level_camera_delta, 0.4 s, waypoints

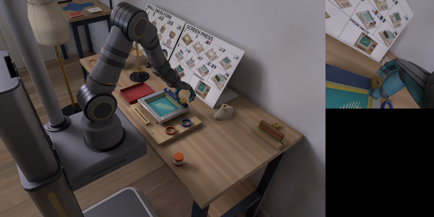R 95 683 884, 1 100 1, 99 -1 15, 43, tips 13 11 105, 18 67 105, 3 66 105. Base. Camera 762, 0 64 77, 100 0 0

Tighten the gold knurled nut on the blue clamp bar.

R494502498499382501501t500500500i500500500m500500500 B500500500
